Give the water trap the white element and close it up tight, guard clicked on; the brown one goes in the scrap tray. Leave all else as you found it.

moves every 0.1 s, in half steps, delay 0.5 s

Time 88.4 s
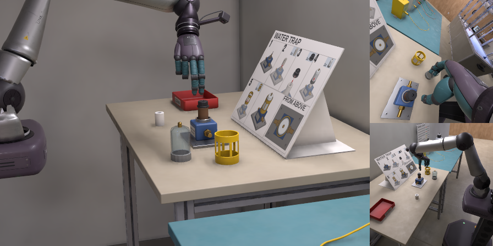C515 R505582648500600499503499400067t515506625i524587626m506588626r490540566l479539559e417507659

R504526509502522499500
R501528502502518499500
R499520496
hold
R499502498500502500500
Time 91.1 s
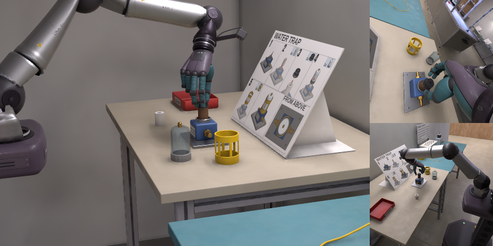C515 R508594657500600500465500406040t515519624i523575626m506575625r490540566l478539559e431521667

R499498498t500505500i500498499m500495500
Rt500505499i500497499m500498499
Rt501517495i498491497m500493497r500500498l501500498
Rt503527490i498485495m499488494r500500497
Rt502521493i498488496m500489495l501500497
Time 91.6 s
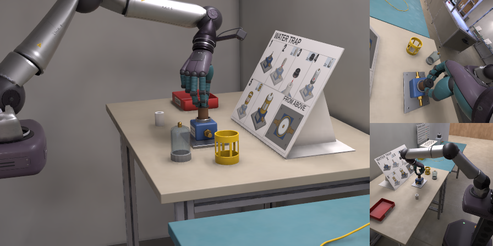C515 R508594657500600500465500406024t515526624i524565626m506566625r490540566l478539559e431521667

Rr500500497
Rr500500497l501500497
Rt502521493i498488496m499488495
Rr500500497l500500498
Rt502522492r500500497l500500498
Rt502523492l500500498
Ri498487496m500487494r500501497l500501498
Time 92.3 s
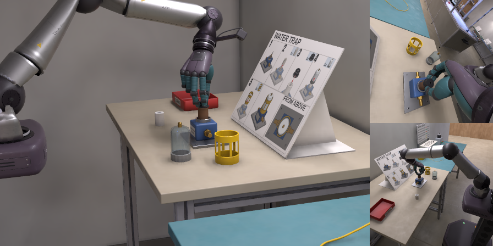C515 R508594657500600499465500406020t515529624i524563625m506565625r490540563l479539557e431521667

hold
Rt503524491
Rt503525491m500486494r499501499l500501499
Ri497486495
Rt503526490r499501499l500501499
Rm499485493r500502499
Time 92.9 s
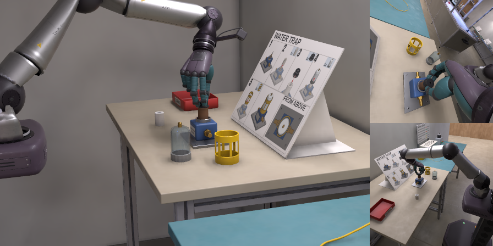C515 R508594657500600499465499406020t515529624i524563625m506565625r491541558l479540552e431521667

Rt503527489i498485495l500501500
hold
Rt503528489m499484493
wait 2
R497498499500488500500
R497498499500474500500
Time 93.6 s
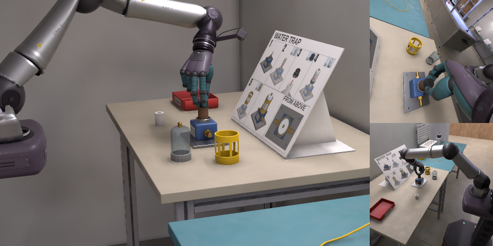C515 R508594657500600499465499406020t515529624i524563625m506565625r490543556l478542551e431521667

R497498499502462499500
R497498497503456501500
R497498499503448501500
R499498498500442500500
R497498499500438500500
R497498499500434500500
R497498499502432499500
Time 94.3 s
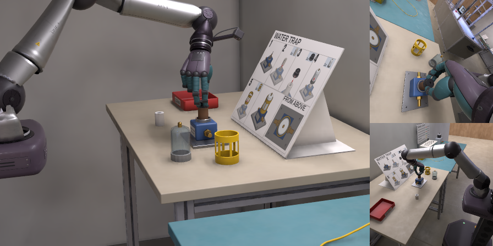C515 R508594657500600499480499402020t515529624i525563625m506565625r490543556l478542551e428519667

R499496498502430499500
R499496498502430499500
R499496498500432500500
R499496498500434500500
R499498496502438499500
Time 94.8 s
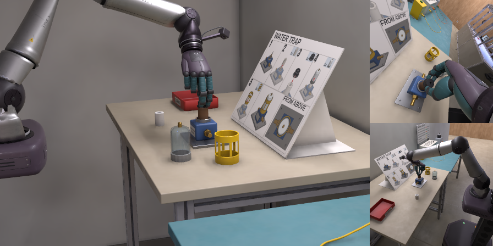C515 R508594657499600499526500403020t515529624i525563625m505565625r490543556l478542551e419511664

R499496496502444499500
R499496496502450499500
R499496498500456500500
R499496498500462500500
R499496498500476500500
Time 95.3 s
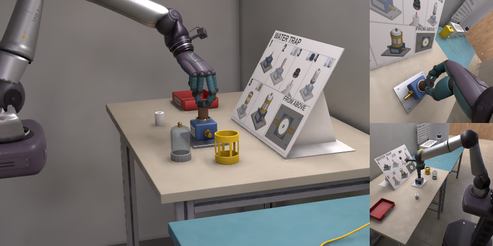C515 R508594657499600499571500430020t515529624i525562625m505565625r490543556l478542551e411502655

hold
R499496496502498499500
hold
hold
R499496498500488500500
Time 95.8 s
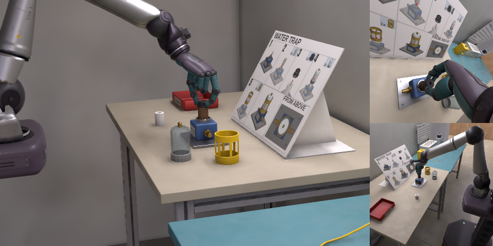C515 R508594657500600499592500460020t515529624i525562625m505565625r490543556l478542551e408498646

R499496498500476500500
R499496498500466500500
R499496496500460500500
R499496498500456500500
R499496498502452499500
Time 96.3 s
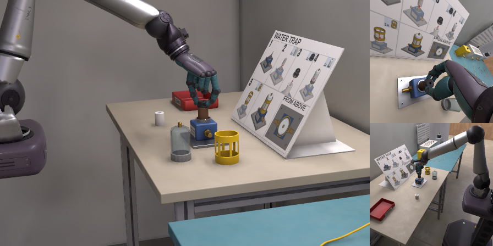C515 R508594657500600500593500462020t515529624i525562625m505565625r490543556l478542551e407498645

R499498498503448501500
R499498498501444502500
R499498498500440500500
R499498498500436500500
R499498498502434499500
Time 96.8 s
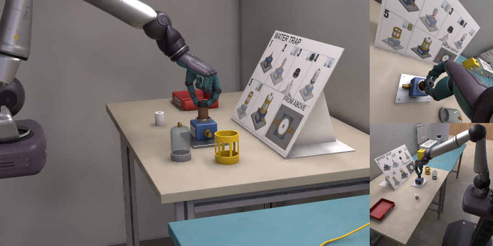C515 R508594657500600499599500490020t515529624i525562625m505565625r490543556l478542551e407496639

R499498498503432501500
R499496498503428501500
R499496498503426501500i497485494m500485492
R499496498502426499500
R499496498502426499500
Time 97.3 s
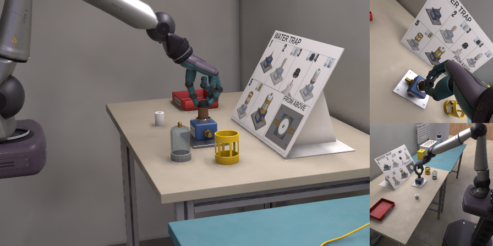C515 R508594657500600499594500535020t515529624i525562625m505565625r490543556l478542551e410496625

R499496498502424499500
R499496498501424502500
R499496498501426502500
R499496498501426502500
R499494498501428502500
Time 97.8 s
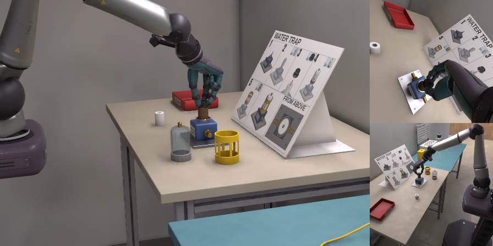C515 R508594657500600499562500579020t516528624i524562625m506564625r490543556l478542551e419501607

R499494498500428500500
R499494498500430500500
R499494498500434500500
R499494498501438502500
R499494498498440501500
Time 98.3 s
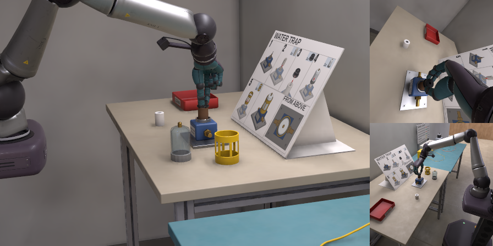C515 R508594657500600500509500600020t516529624i525563625m506565625r490543556l478542551e431512597

R499494498498442501500
R497494499498446501500
R498494501500450500500
R498494501500456500500
R498494501500460500500
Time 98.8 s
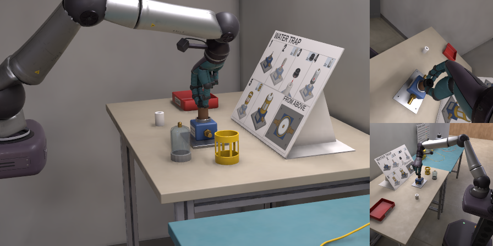C515 R508594657500600501458499591020t516529624i525563625m506565625r490543556l478542551e443522597

R498494501498464501500
R498494501498476501500
hold
hold
hold
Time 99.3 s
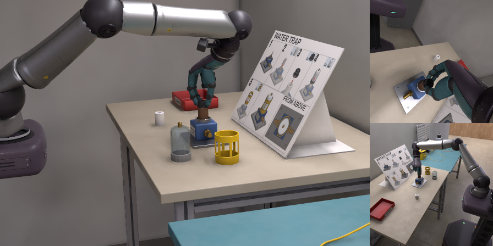C515 R508594657500600501427500568020t516529624i525563625m506565625r490543556l478542551e452530603

R500496500t501515496i498492498m500491497
R499498498t501500500i500499500m500499500
Rt500498500i500502500m500502500
Rt500496500i500504500m500504500
Rt499490499i500510499m500510499r500499502l500499501
Rt499491500i499510499m500510499r500500504l501498505
Rt500494500i499507500m500505500r500499505l500499503
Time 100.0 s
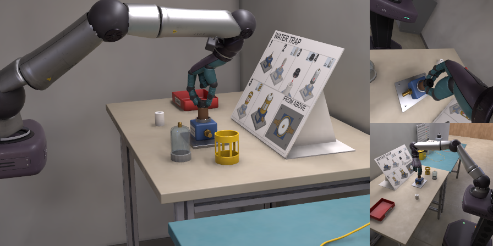C515 R508594657500600500418500558021t516529624i525564626m506565625r490543556l478542551e454533606

Ri499502500r500497505l501499506
Rr500497504
Rt500501500i500499500m500499500r500498503l501499504
Rr500500502
Rr500500502
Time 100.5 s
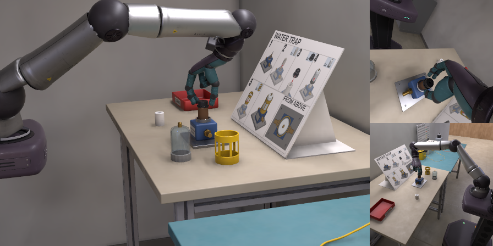C515 R508594657500600500419500558040t515519624i524574625m506576625r490543559l478540554e454533606

Rl500500501
Rr500500502
hold
R498498501500502500500
R498500501500518500500
R498500501500538500500
R497498499500556500500
R497496499500566500500
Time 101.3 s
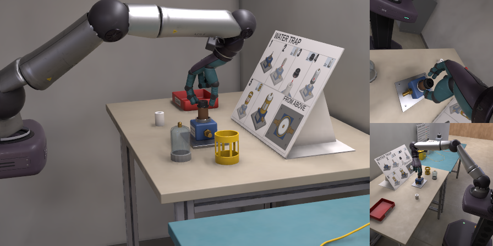C515 R508594657500600500418500558040t515519624i524574625m506575625r490540566l479539560e454533606

R497498499502574499500
R497498499501580497500
R497498499501588497500
R498498501500594500500
R498498501500600500500
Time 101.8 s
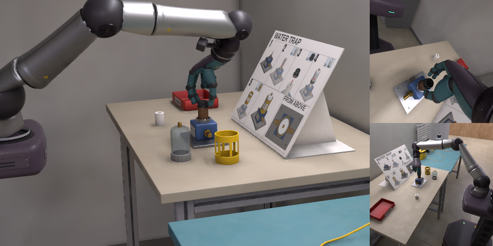C515 R508594657499600499435500576040t515519624i524574625m506575625r490540566l479539560e452530603

R497498499500604500500
R497498499499610498500
R499498496501612497500
R497500499499608498500
R497500499499602498500
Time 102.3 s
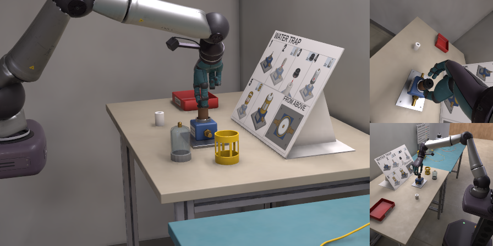C515 R508594657499600500495500600040t515519624i524574625m506575625r490540566l479539560e438517596

R498498501499592498500
R498496501499582496500
R498494501499574496500
R498496501499572498500
R498496501499572498500
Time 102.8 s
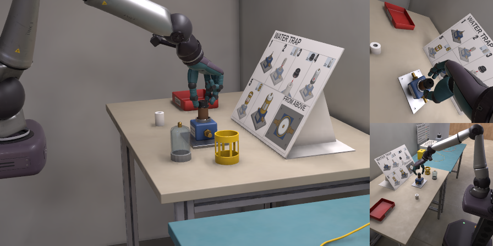C515 R508594657498600500572501570040t515519624i524574625m506575625r490540566l479539560e420502607

R500496500497574499500
R500496500497578499500
R500496500497590499500
R499496498497602499500
R499496498496610500500
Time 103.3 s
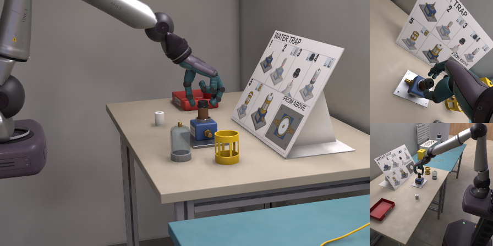C515 R508594657499600501599501515040t515519624i524574625m506575625r490540566l479539560e409496628

R499496498496610500500e537544582
R500498500496606501500
R499498498498602501500
R498498501498594501500
R498498501498588501500
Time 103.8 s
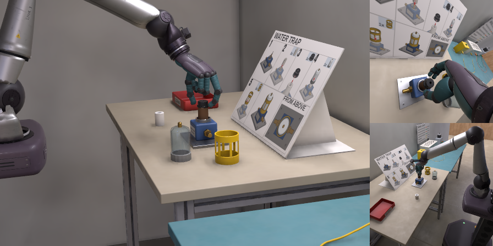C515 R508594657500600501586501449040t515519624i524574625m506575625r490540566l479539560e407498647

R498498501499582503500
R497498499499576503500
R497498499501566502500
R497498499500558500500
R497498499500538500500
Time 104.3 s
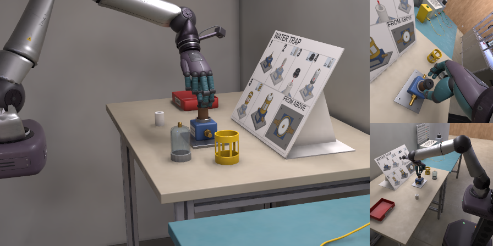C515 R508594657501600500523500403040t515519624i524574625m506575625r490540566l479539560e417509663

hold
R497500499501506502500
hold
hold
R499498496t500504500i500495500m500495500
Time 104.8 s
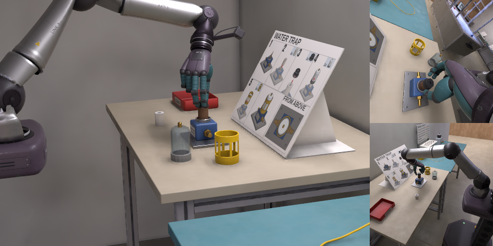C515 R508594657501600500470500405040t515519624i524574625m506575625r490540566l479539560e428519668

hold
Rt500504500i500495500m500495500
Rt500503500i500495500m500495500
Rt499503500i500495500m500495500
Rt499503500i500495500m500495500
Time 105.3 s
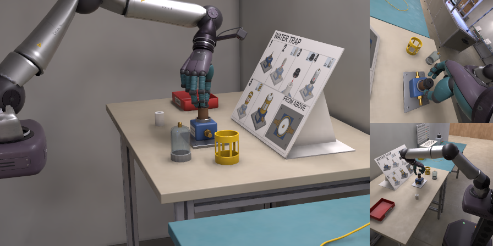C515 R508594657500600500465500406040t515520624i524574625m506575625r490540566l479539560e431521668

Rt500504500i500495500m500495500
Rt500504500i500499500m500495500
Rt500504500m500500499
Rt501509498i499494499m500495498r500501499l500500499
Rt502520494i498488497m499489495r500500497l500500497
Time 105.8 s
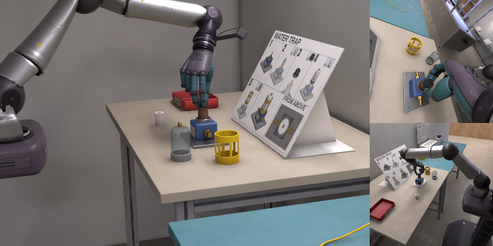C515 R508594657500600500465500406026t515525624i524566625m506566625r490540566l479539560e431521668

Rt502520493i498487496m499488495l501500497
Rt502522493i498487496m499486495r500500497
Ri498487495r500500497l501501498
Rt502523492r500500497l500500498
Ri498487496r500500497l500500498
Rt503524492r500500497l500500498
Rt503525492i497486496m500487495l500501498
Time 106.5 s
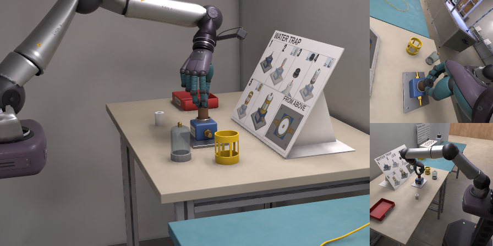C515 R508594657500600500465500406020t515529624i524563626m506563625r490540564l479539557e431521668

R499500498500498500500t503525491i497486495r500501497l500501498
R499500498500490500500t503526490m500487494l500501498
R499500498500478500500t503527490i498485494l500501498
R499500498502468499500t503530488i497484494m500485493r499501499
R500498500502464499500i497483494
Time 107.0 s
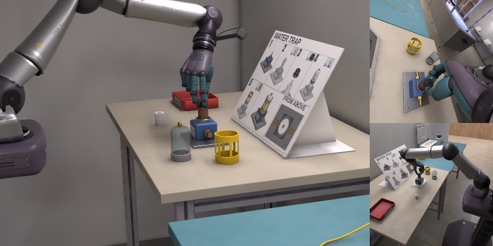C515 R508594657500600500465500406019t515529624i524563626m505563625r490540560l479540554e431521668

R500498500500460500500r499501499
R500498500500458500500r500502499
R499500498499454498500
R499500498501452497500
R499500498502448499500
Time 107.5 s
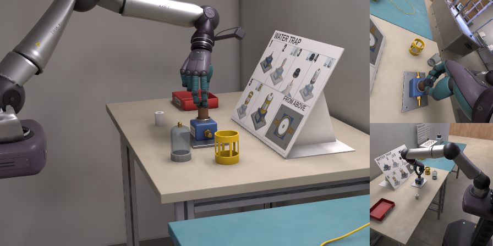C515 R508594657500600500476500403019t515529624i524563625m505562625r490541557l478541551e428519668

R499500498500446500500
R499498498500444500500
R499498498500442500500
R499498498500438500500
R499498498500436500500
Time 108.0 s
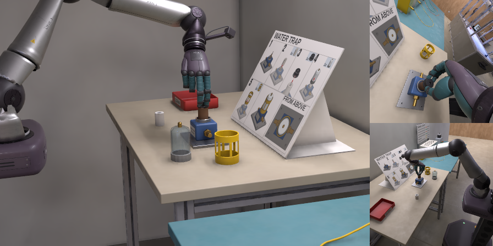C515 R508594657500600500509500400018t515529624i524563626m505562625r490543556l478542551e421513666

R499498498502434499500
R499498498502434499500t501529488m500486494
R499498498501432497500
R499498498501430497500
R497498497500428500500
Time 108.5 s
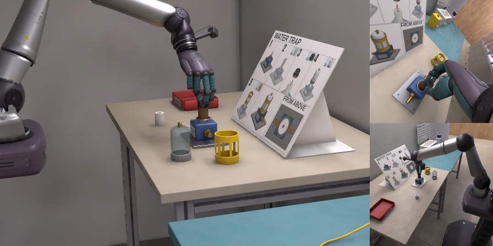C515 R508594657499600500551500414018t515529624i524563626m505562625r490543556l478542551e413505660

R497498497500428500500
R497498497500428500500
R497500497502426499500
R499500496502426499500
R499500498500426500500
